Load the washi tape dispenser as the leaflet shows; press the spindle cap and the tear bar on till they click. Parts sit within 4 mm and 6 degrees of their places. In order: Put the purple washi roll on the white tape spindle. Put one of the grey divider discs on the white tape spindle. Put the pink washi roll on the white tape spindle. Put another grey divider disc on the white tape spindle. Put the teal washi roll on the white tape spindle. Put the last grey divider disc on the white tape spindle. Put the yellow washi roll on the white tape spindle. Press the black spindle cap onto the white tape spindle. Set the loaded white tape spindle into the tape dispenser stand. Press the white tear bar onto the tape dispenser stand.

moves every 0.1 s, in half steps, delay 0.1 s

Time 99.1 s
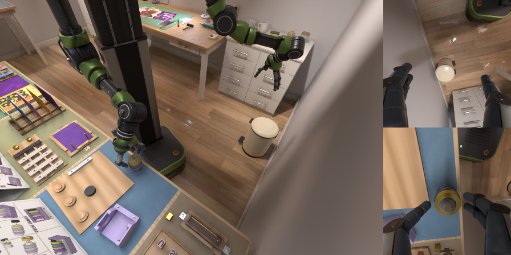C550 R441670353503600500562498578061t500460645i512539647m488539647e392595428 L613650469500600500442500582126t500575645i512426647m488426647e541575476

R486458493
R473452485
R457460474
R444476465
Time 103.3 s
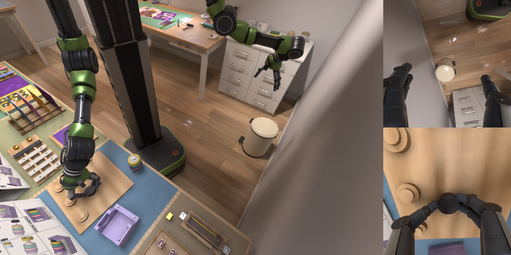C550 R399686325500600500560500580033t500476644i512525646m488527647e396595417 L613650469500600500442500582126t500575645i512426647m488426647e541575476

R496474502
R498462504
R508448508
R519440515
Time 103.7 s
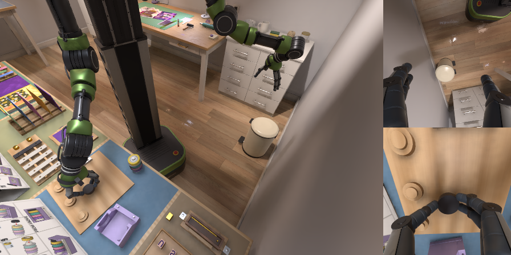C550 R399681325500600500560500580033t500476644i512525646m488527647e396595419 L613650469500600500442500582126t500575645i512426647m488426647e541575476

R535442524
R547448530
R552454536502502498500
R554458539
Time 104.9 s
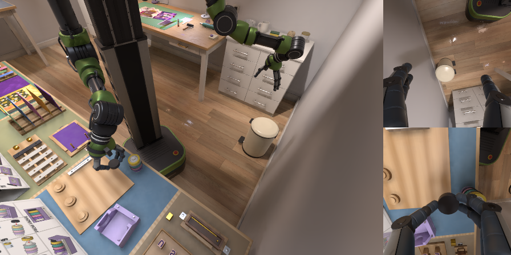C550 R427661344501600501562498578032t500476644i512525646m488527647e392595430 L613650469500600500442500582126t500575645i512426647m488426647e541575475

R554500537
R547500532
R537502526
R529504523
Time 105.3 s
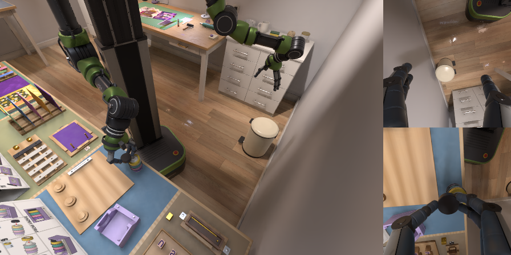C550 R437661350501600502563498578032t500476644i512525646m488527647e392595429 L613650469500600500442500582126t500575645i512426647m488426647e541575475

R519508517
R512512511t500519494m500480494
R506512506
R500510504
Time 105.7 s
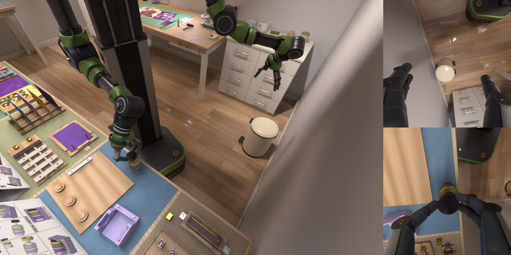C550 R441663353502600502563497578033t500476644i512524646m488527647e392595428 L613650469500600500442500582126t500575645i512426647m488426647e541575476

R498506502
hold
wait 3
R500500500
hold
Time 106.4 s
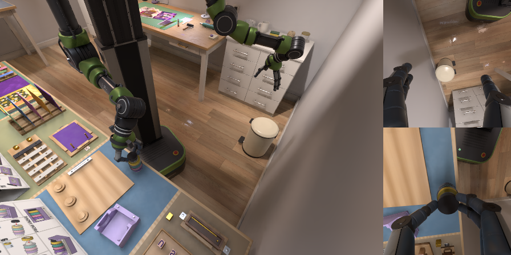C550 R441664353502600502563497578033t500475645i512524646m488526647e393595428 L613650469500600500442500582126t500575645i512426647m488426647e541575476

R500500500
hold
R498502500
hold
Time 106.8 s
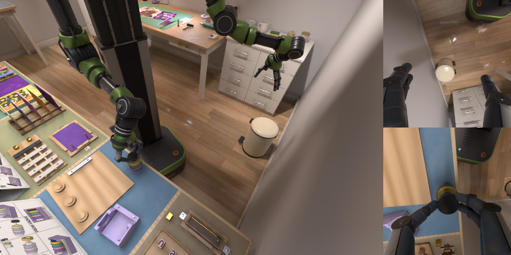C550 R441664353502600502563497578033t500475645i512524646m488526647e393595428 L613650469500600500442500582126t500575645i512426647m488426647e541575476

R498504502
hold
R498504500
hold
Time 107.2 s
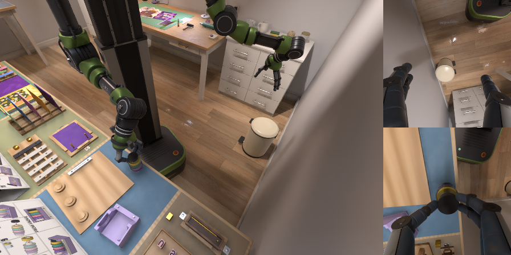C550 R441664353502600502563497578033t500475645i512524646m488526647e393595428 L613650469500600500442500582126t500575645i512426647m488426647e541575476

R496504500
hold
R498504502
R498504500
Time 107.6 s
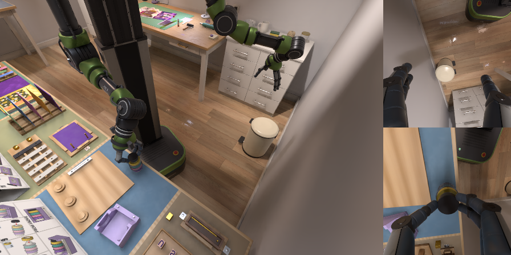C550 R441665353502600502562497578033t500475645i512524646m488526647e393595428 L613650469500600500442500582126t500575645i512426647m488426647e541575476

R498504500
R498504500
hold
R498502502
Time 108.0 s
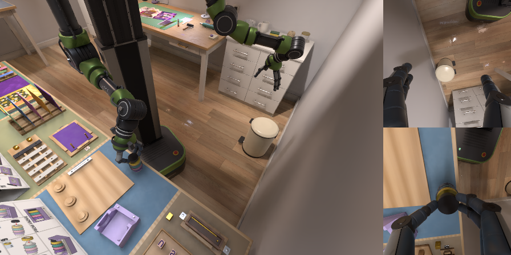C550 R441666353502600502563497578033t500475645i512524646m488526647e393595428 L613650469500600500442500582126t500575645i512426647m488426647e541575476

R498502502
R498504502
hold
hold
hold
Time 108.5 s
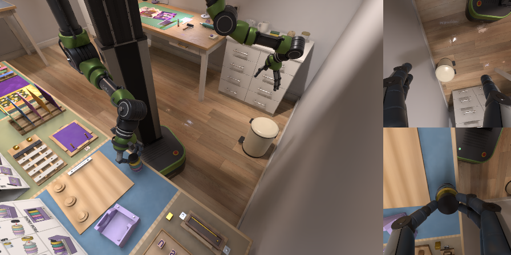C550 R442667353502600502563497578033t500475645i512524646m488526647e393595428 L613650469500600500442500582126t500575645i512426647m488426647e541575476

R498504500t500527489i500479493m500474490
R498508500t500529488i500477492m500473489
R498510500
R498512500
hold
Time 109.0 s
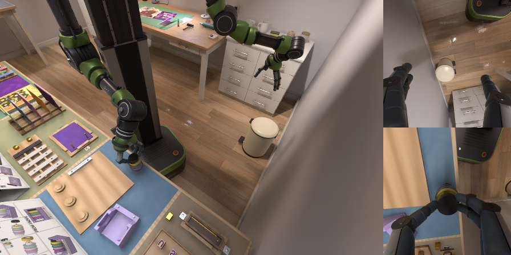C550 R442667353502600502563497578031t500475644i512523646m488525646e393595427 L613650469500600500442500582126t500575645i512426647m488426647e541575475

R498510500
R498510500
R498512502
hold
hold
R498512500
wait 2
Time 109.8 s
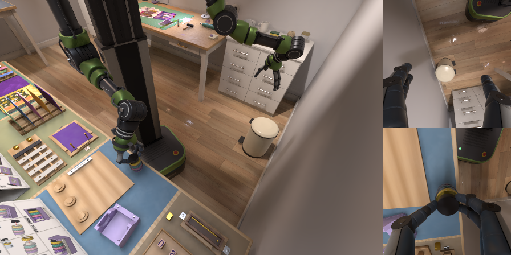C550 R442668353502600502563497578031t500476644i512523645m488525646e394595427 L613650469500600500442500582126t500575645i512426647m488426647e542575475

R496514502
hold
hold
Rt500530486m500476492
R498512500
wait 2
R498502500
R498504502
R498504502
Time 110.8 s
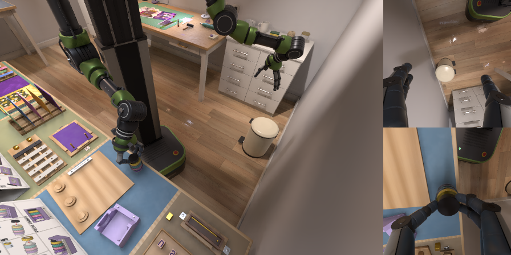C550 R442668353502600502563497578031t500476644i512523645m488526646e394595427 L613650469500600500442500582126t500575645i512426647m488426647e542575475

R498502502
hold
hold
R498500500t500528488i500477492m500474491
hold
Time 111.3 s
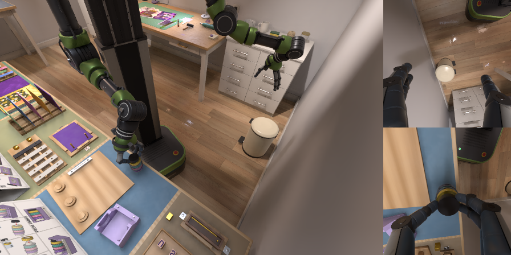C550 R442667353502600502563497578031t500476644i512523646m488526646e393595427 L613650469500600500442500582126t500575645i512426647m488426647e541575475

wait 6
Rt500527488i500478492m500475491
Rt500514496i500489497m500488497
Rt500499500i500500501m500500501
Rt500499500i500501500m500502500
Rt500498500i500503500m500503500
Rt500498500i500503500m500504500
Rt500491500i500510500m500508500
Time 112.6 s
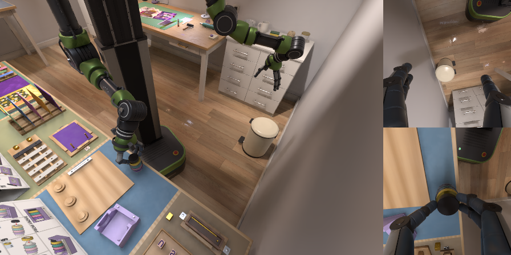C550 R442667353502600502563497578036t500473644i512525646m488528647e393595427 L613650469500600500442500582126t500575645i512426647m488426647e541575476

Rt500480500i500518500m500516500
Rt500478501i500521500m500518500
Rm500514500
hold
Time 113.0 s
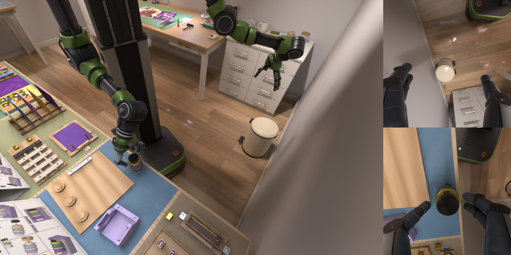C550 R442668353502600502563497578069t500456645i512541646m488542647e393595427 L613650469500600500442500582126t500575645i512426647m488426647e541575476

Rt500498500
Ri500502500
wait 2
R496500502500498500500
R496500502502496500500
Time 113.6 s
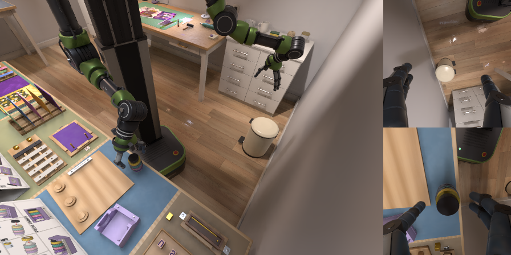C550 R442668353502600502563497578083t500449645i512550646m488550647e393595427 L613650469500600500442500582126t500575645i512426647m488426647e541575476

R496502500502490502500
R498502500504486504500
R498502500504478508500
R500500500506472510500
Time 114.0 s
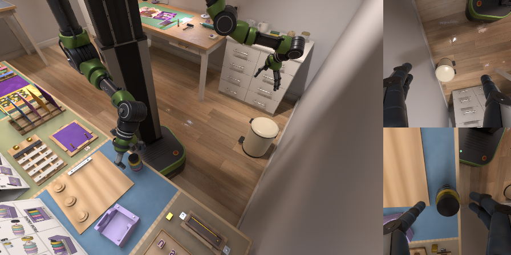C550 R441668353500600504557497582083t500449645i512550646m488550647e393595427 L613650469500600500442500582126t500575645i512426647m488426647e541575476

R500502500507468512500
R500502500507466514500
R500504502505466516500
R500504502505466516500
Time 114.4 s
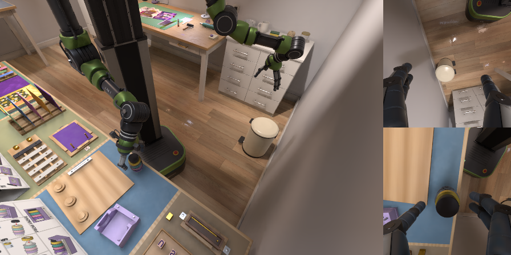C550 R442668353491599507541497591083t500449645i512550646m488550647e395595426 L613650469500600500442500582126t500575645i512426647m488426647e541575476

R500506502505468518500
R500508502505468518500
R502508502503466518500
R500508502501466518500
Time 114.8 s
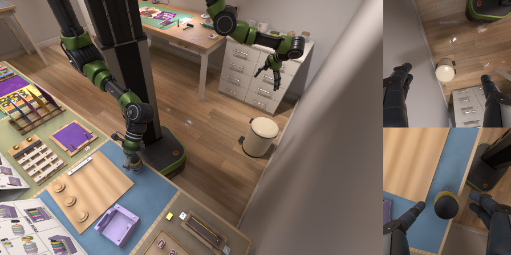C550 R442669353478597507522498598083t500449645i512550646m488550647e396595424 L613650469500600500442500582126t500575645i512426647m488426647e541575476

R500508502501466520500
R500508502501468520500
R500508502499468520500
R500508502497468520500
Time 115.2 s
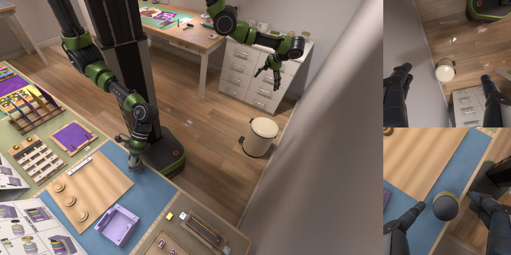C550 R442671353465594502502499600083t500449645i512550646m488550647e398595423 L613650469500600500442500582126t500575645i512426647m488426647e541575476

R500508502497468522500
R500508504497470522500
R500508504495470522500
R500508504493470522500
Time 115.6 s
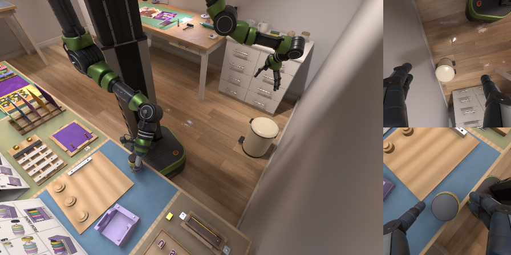C550 R442672353453588492482499598083t500449645i512550646m488550647e399595423 L613650469500600500442500582126t500575645i512426647m488426647e541575476

R502510504493470522500
R502510504493470522500
R502510504491470522500
R500510504491470522500
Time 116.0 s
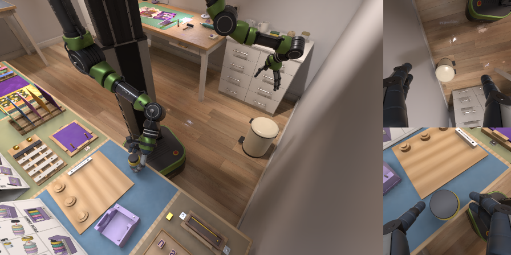C550 R443674354444580479465500594083t500449645i512550646m488550647e400595423 L613650469500600500442500582126t500575645i512426647m488426647e541575476

R500510504489470522500
R500508504487470521500
R500508504487470519500
R498506504485472519500
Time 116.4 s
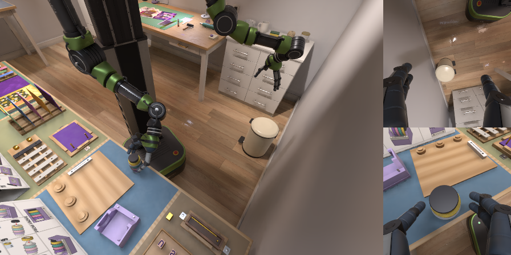C550 R444675354439570463448500585083t500449645i512550646m488550647e400595423 L613650469500600500442500582126t500575645i512426647m488426647e541575476

R498506504485472519500
R498506504483472519500
R496506504483472519500
R496506504481472519500
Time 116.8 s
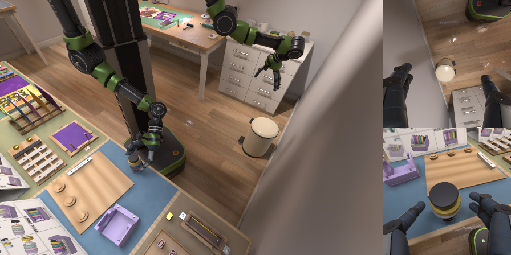C550 R444676354439558446434500575083t500449645i512550646m488550647e400595424 L613650469500600500442500582126t500575645i512426647m488426647e541575476

R496506504481472517500
R498506506479472517500
R498504504479472517500
R498504504479474515500
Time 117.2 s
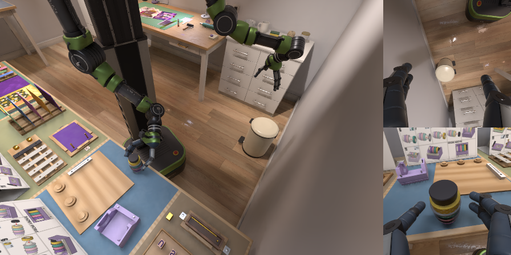C550 R444677354444544430422500563083t500449645i512550646m488550647e399595425 L613650469500600500442500582126t500575645i512426647m488426647e541575476

R496502502481476513500
R496502502483480511500
R496502502486484507500
R498500502490490506500
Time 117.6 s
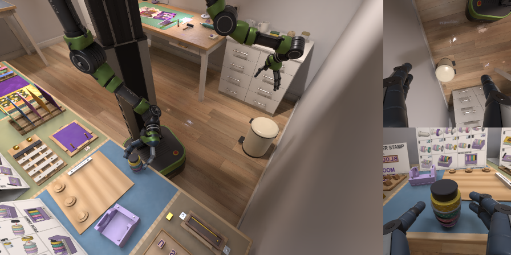C550 R444677354452531418414500551083t500449645i512550646m488550647e400595425 L613650469500600500442500582126t500575645i512426647m488426647e541575476

R498500502494494502500
hold
hold
hold
